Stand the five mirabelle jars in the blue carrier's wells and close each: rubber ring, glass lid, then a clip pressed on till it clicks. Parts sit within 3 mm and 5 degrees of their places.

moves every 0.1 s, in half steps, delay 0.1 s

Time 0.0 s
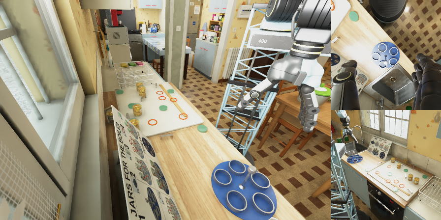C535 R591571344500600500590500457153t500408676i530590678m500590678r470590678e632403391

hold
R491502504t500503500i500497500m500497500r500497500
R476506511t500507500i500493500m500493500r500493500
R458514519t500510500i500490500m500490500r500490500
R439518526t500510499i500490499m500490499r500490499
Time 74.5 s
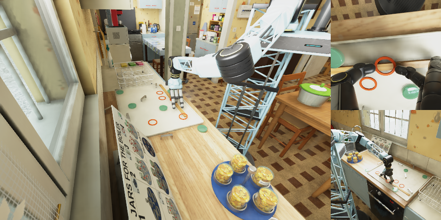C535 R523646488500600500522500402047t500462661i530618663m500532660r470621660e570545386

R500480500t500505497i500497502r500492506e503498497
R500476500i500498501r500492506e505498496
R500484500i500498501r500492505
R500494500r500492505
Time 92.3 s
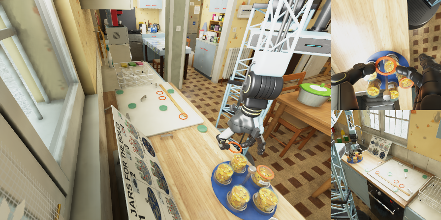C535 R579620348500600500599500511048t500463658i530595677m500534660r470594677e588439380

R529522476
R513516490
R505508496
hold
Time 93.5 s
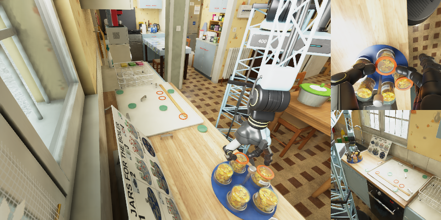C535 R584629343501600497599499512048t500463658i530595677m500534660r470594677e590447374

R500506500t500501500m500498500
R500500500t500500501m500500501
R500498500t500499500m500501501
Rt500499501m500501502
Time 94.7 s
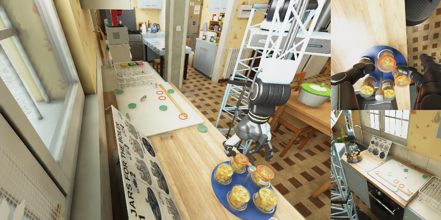C535 R582623346501600497599500511053t500461661i530602673m500537663r470601673e590443376

R447486599502518499500i500514490r500516489
R443496612504524498500i500506495r500511491
R442498613504526498500i500509492r500506495
R442502613504530498500r500502498
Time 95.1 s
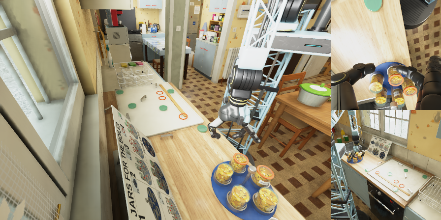C535 R572621368501600498600499497052t500461661i530617663m500537664r470622660e581437387

R442504613504532498500i500505496r500505496
R442504613504534498500i500505496
R443504610504536498500
R441506611505540497500i500502498r500501499
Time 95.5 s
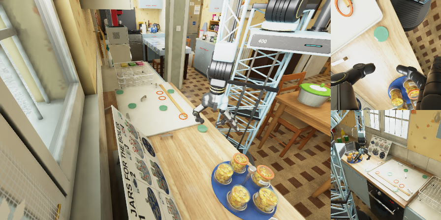C535 R559621392502600500596498473052t500461661i530623658m500537664r470624657e568437401

R442508613505540497500i500502498
R442508613505542496500
R442506613503542497500
R441506611503542497500e451508599
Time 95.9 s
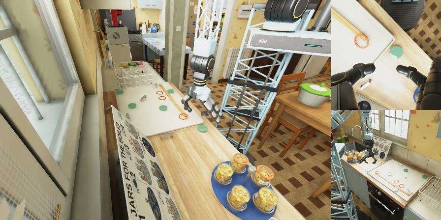C535 R547623416505600502583497444052t500461661i530623659m500537664r470625657e555438420

R441508611503542497500e457510599
R440510609503542497500e460514604
R442510613505542496500e464516609
R440510613503542497500e469516611
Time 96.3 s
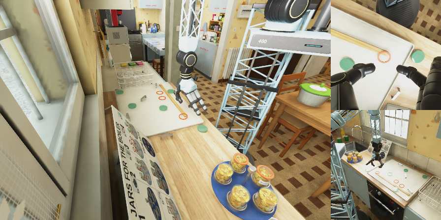C535 R534625441508600502562496421052t500461661i530623659m500537664r470625657e545440443

R441510611503542497500e475518608
R441510611500540496500e481520603
R441512611500538496500e485524602
R441512611501536497500m500500499
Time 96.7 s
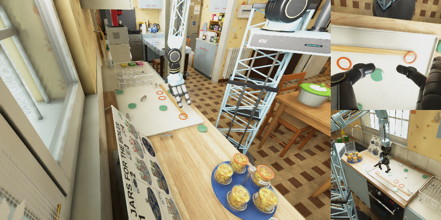C535 R522627465512599499535495406052t500461661i530623659m500537664r470625657e540444466

R441512611501534497500
R443514610501532497500
R442516613501528497500
R442518613499526498500
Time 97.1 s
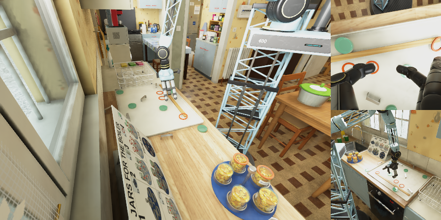C535 R510630489515599497510495401052t500461661i530623659m500537663r470625657e538450487

R443520610499522498500
R448522599500516500500
R456522582500508500500
R469524556
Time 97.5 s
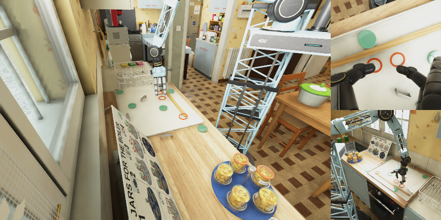C535 R499634512516599494496494400052t500461661i530623659m500537663r470625657e538460504

R483524534
R493516514
R497506503
hold
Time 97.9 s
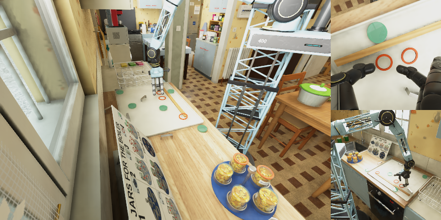C535 R495638518516599493495494400052t500461661i530623659m500537663r470625657e538468509

hold
R498528505
R495554509
R496554506500502500500
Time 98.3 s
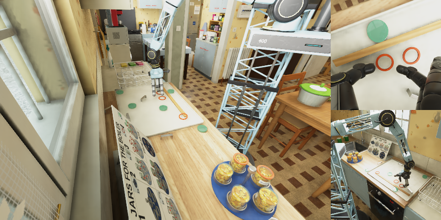C535 R495642519516599494496494400052t500461661i530623659m500537663r470625657e537469509

R497534503
R500518500501500502500
R503518497
R501520497t500498503m500499501
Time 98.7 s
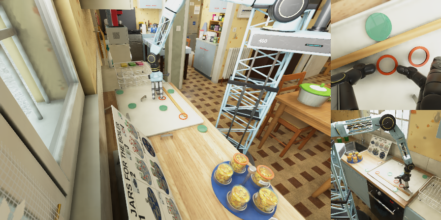C535 R494647520515599495495495400051t500463659i530623659m500537662r470625657e536476510

Rt500500501i500502498m500497499
Rt500504500m500498499
Rt500501502i500501499m500496499r500499501
Rt500503501i500498501m500493498r500495504
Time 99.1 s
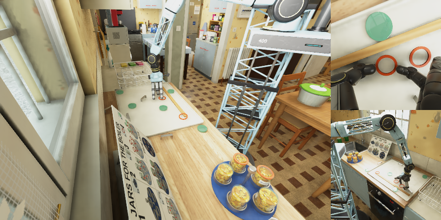C535 R494648520515599495495496400048t500464657i530622659m500536660r470625657e536477510

R502512495i500494505r500493506
R502506495i500492506m500493498r500493506
R502498495t500503501i500493505r500492506
R502484495i500495503r500492506e503484497
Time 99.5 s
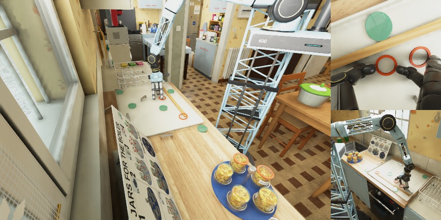C535 R494648520515599495495496400048t500463657i530612667m500535660r470618662e536477510

R503474497i500499501r500492506e502480495
R500478500t500504499r500492505
Ri500503498r500492505
hold
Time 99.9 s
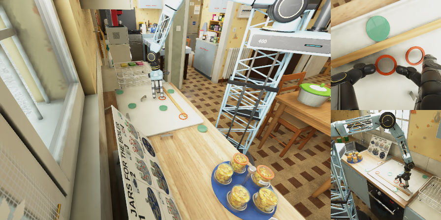C535 R494644520515599494495495400048t500463658i530607671m500534660r470608670e536473509

Rr500493504
R503496497
R506478489
R511462471r500497501
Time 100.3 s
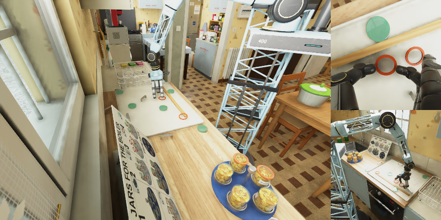C535 R495644519515599494495495400048t500463658i530605672m500534660r470601674e536473509

R525458434500502500500
R541464398500504500500t500504498r500497501
R547470382502506499500m500495499r500496502
R548476379502508499500
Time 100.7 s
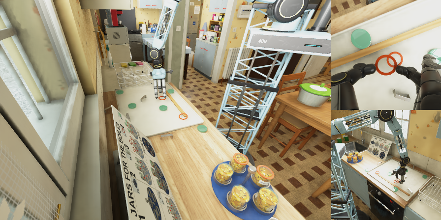C535 R501635503515599494493495400048t500463658i530605672m500535660r470598675e537462501

R548480379500508500500
R548482379499508498500
R548482379499510498500
R549484376500512500500
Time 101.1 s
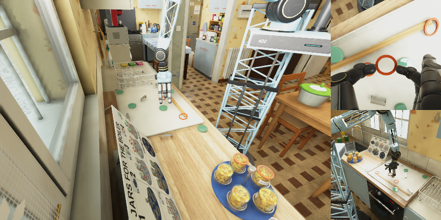C535 R510631477514599494487495401048t500464658i530605672m500535661r470595677e537453484

R547484377500512500500
R548486379501512497500
R548486379501512497500
R548486379500512500500
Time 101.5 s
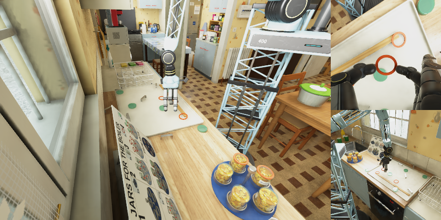C535 R520628450514599493477496403048t500464658i530605672m500535661r470595677e538447465

R548486379500512500500
R546488380500512500500e529484396
R548488379500512500500e535486394
R547488377502512499500e537488399
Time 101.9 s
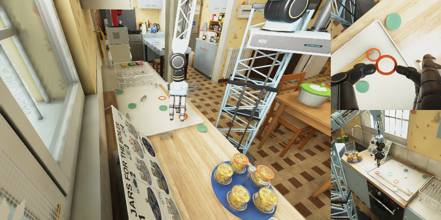C535 R530625424513599492468497405048t500464658i530605672m500535661r470595677e543444444

R547488377502512499500
R548490379500514500500
R548492379500512500500
R545490378500512500500
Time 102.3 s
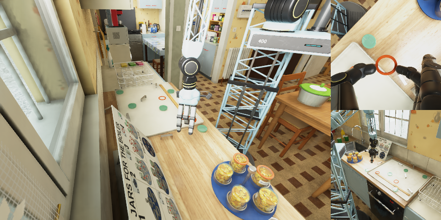C535 R540623398512599492459498409048t500464658i530605672m500535661r470595677e552442422

R545490378501512502500
R547492377501510502500
R550494378500508500500
R547494377500508500500
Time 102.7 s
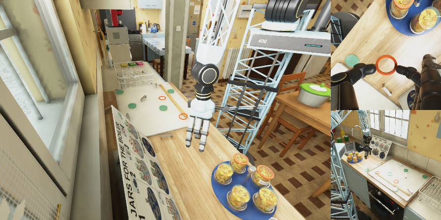C535 R549621371511599492451498413048t500464658i530605672m500535661r470595677e565441401

R545496378500508500500
R546498380500508500500
R542504390e574522426
R536508406498502501500e562526439
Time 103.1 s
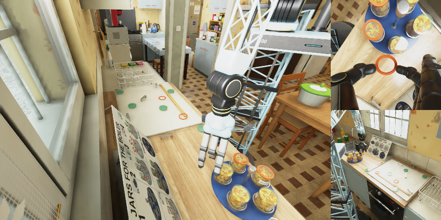C535 R559621345511599492446499416048t500464658i530605672m500535661r470595677e580444383

R526514433e537524461
R516516462e516522477
R506514484e504514489
R499506494e497506499
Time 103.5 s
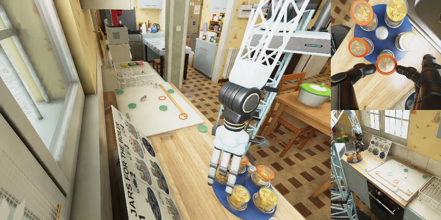C535 R564624332511599492446499416048t500464658i530605672m500535661r470595677e590449373

Re495502503
hold
R501500502
hold
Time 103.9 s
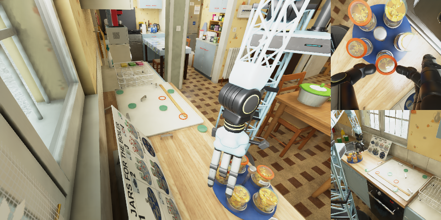C535 R564624332511599491446498416048t500464658i530605672m500535661r470595677e590450373

hold
hold
R500508504505502506500
R501518506507502510500
R503522503506500508500
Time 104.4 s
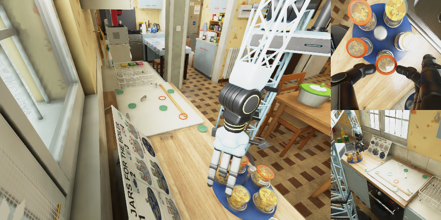C535 R563625332509599492445499416048t500464658i530605672m500535661r470595677e591450371

R500518500
R498516501
R498514501t500503499i500502499m500496499
R500506500t500501500i500501500m500499500
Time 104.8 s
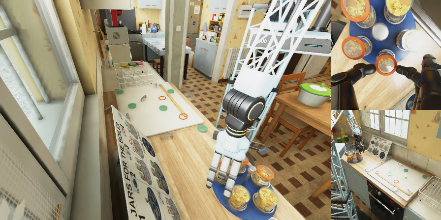C535 R564629333506600495445499416048t500464658i530605672m500535661r470595677e595453368

R500498500t500500501m500500501
R501498502t500499501m500501502
Rt500499502m500502502
Rt500499501m500502502
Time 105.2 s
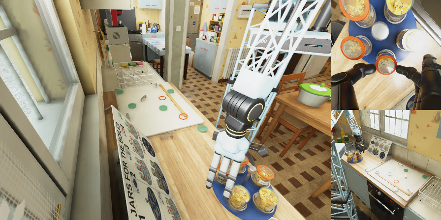C535 R564629333506600495445499416049t500464658i530605672m500535662r470595677e594454368

R500500500i500502499r500502499
R500498500
R500484500m500501501
R498468505i500503498m500500501r500505498
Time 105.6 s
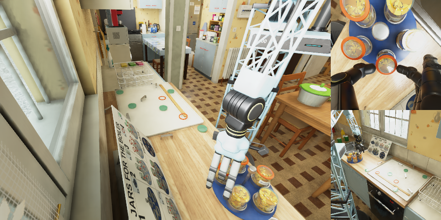C535 R564629333506600495445499416051t500463660i530606671m500537663r470596676e594454368

R489462529500502500500t500499500i500510493r500516491
R478466557500504500500t500499501i500513490m500499499r500520488
R464480589500512500500i500512491r500520486
R455490613502522499500t500499501i500509492r500513490
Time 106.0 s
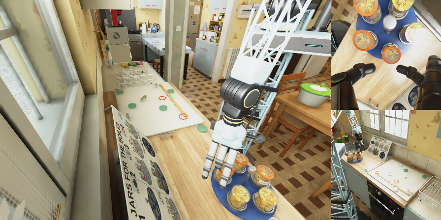C535 R561622341505600495443498418052t500462660i530615665m500537664r470613667e593446373

R453496623502530499500i500508493r500508493
R453500623503534501500i500505496r500505496
R451504624503536501500i500505496
R452504621503540501500i500505496
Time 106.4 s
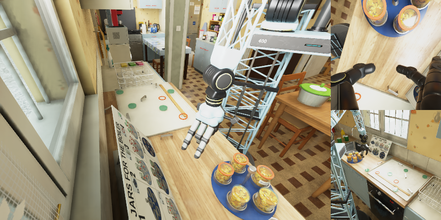C535 R551621367503600495426499433052t500462661i530621660m500536663r470624658e578441387

R450506622503542501500
R453506623502544499500
R455508622502548499500
R452508621503548501500
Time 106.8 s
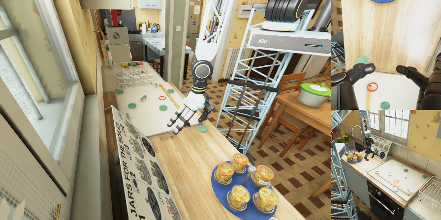C535 R540623394502600495409499460052t500461661i530625657m500536663r470624657e563440404

R452508621503548501500
R452508621503550501500r500500499
R452510621502550499500
R452510621502550499500r500501499
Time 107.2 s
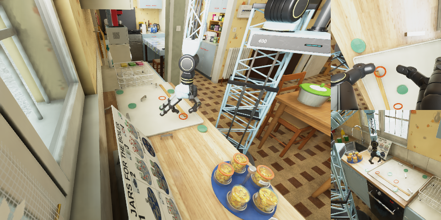C535 R530624420500600496400499496052t500461661i530625657m500536663r470623659e551440424

R452510621504548498500r500503497
R452512621504546500500r500503497
R451514619503544501500r500505496e474520558
R452514621502542499500r500503497e476524553
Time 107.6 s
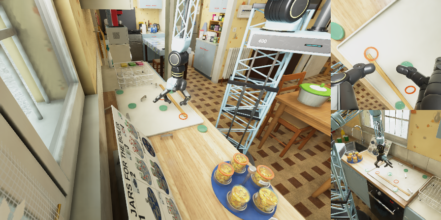C535 R520627446499600498405500531052t500461661i530625657m500536663r470620661e544443440

R450514622502538499500e477526550
R451514619502536499500r500504496e478530548
R453518618503532501500r500503497e477536546
R453520618503526501500
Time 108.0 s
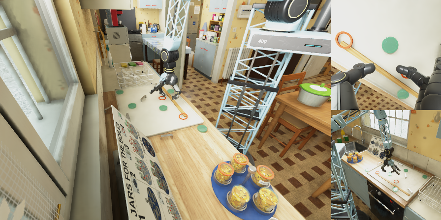C535 R510630472500600499418501557052t500461661i530625657m500536663r470620661e539449451

R457522608503518501500
R462524590501512502500r500503497
R474524563
R486524537r500503497
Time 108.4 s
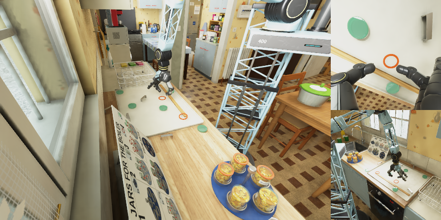C535 R502635494500600500425500567052t500461661i530625657m500536663r470619662e534458461

R494516516r500506495
R500508504
R500502500r500507493
Rr500503497
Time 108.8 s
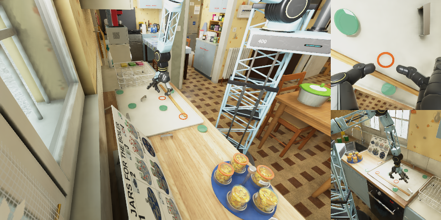C535 R501638497500600500425500566052t500461661i530625657m500536663r470623659e533462466

Rr500502498
hold
R502504499r500505496
R501524497
R499544498r500502498
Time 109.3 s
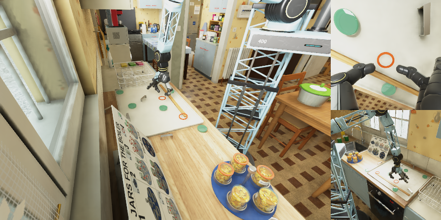C535 R501639497500600500425500566052t500461661i530625657m500536663r470623659e533462466

R498544501
R500532500
R502518499500500500500
R502512499
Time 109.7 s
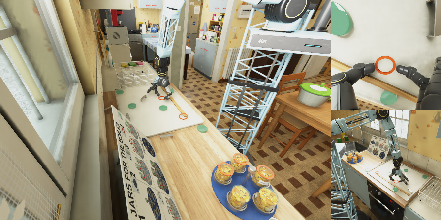C535 R500647497500600500425500566052t500461661i530625657m500536663r470625656e531469467

hold
Rt500501498m500498498
Rt500505498m500495498
R502508499t500502500i500499501m500496499r500498501
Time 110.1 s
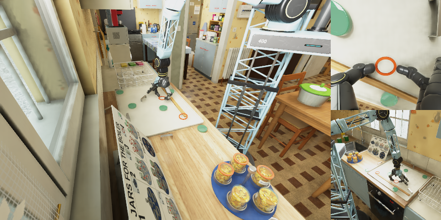C535 R500648497500600500425500566052t500462660i530625657m500536662r470625656e530470467

Rt500504500i500494505m500494499r500494505
R502502499i500493506r500493506
R500498500t500503499i500493506m500495498r500492506
R500490500i500492506r500492506
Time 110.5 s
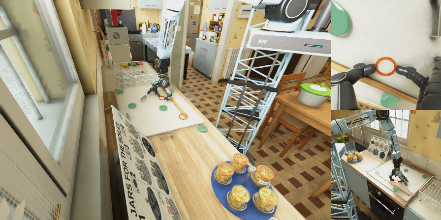C535 R500648497500600500425500566047t500464658i530621660m500534660r470620660e530470468

R502476499t500503498i500492506m500495498r500492506
R502470499t500504498i500492506m500494498r500492505
R502480499i500492505r500492505
R500492500i500492505r500492505
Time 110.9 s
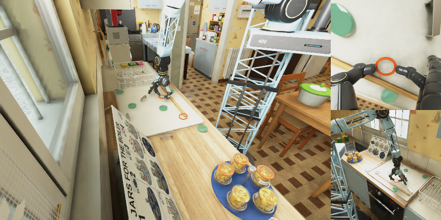C535 R501644497500600500425500566047t500464658i530612667m500534660r470611667e531467467

Ri500493504r500492505
Ri500493504r500492505
R501496497i500494503r500492504
R508482483
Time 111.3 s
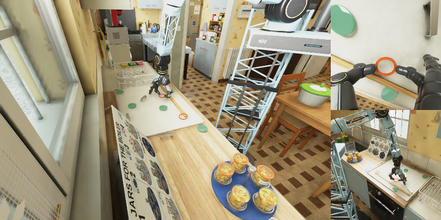C535 R501643497500600500425500566047t500464658i530603672m500534660r470602673e532466467

R516466464i500496502r500496502
R535458433500496500500i500496502
R550454407500490500500
R556458393500486500500
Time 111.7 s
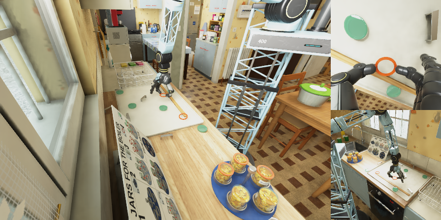C535 R504637489500600500424500566047t500464658i530598675m500534660r470596676e534459463

R556462391499482498500
R556466391501480497500
R556466391501478497500
R558468387499474498500
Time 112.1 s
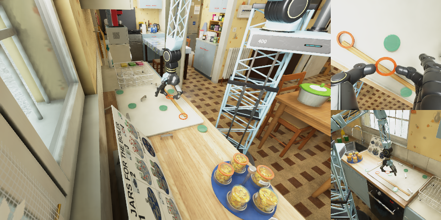C535 R515629466500600500417500556047t500464658i530596676m500534660r470595676e540447451

R557468390499472498500
R556470393499472498500
R557472388500472500500
R557472388500470500500
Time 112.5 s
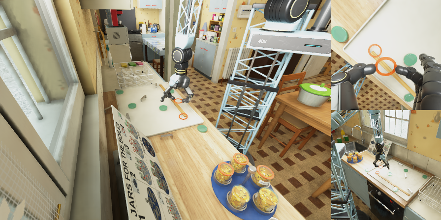C535 R527622442500600500408500538047t500464658i530596676m500534660r470595676e548438437

R557472388499468498500
R557474388499468498500e569478396
R555476389500468500500e576480397
R556478391500468500500e578482407
